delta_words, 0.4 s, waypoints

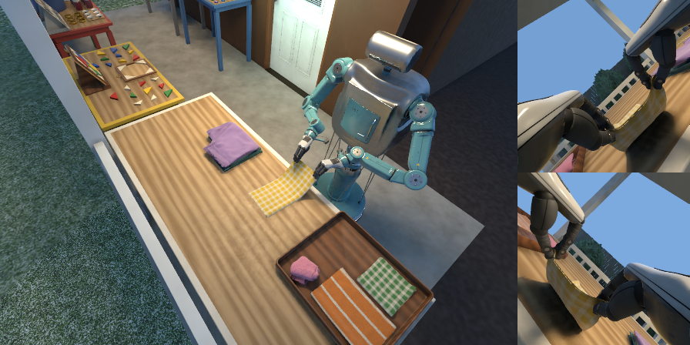R 247 1055 963, -36 81 -46, -49 -59 -64, 0, tips 14 38 125, 19 51 126, 4 48 126. L 330 1051 858, -54 81 -21, 76 58 30, 0, tips 15 -36 125, 21 -48 125, 4 -46 125. Base. Camera 1970, 3 77 64, 100 -4 0

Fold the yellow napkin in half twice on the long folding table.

R left 1 up 2 near 1 tipaway 0t503519493i501486494m501493496 L left 1 up 1 tipaway 0t501482494i498511495m500505497
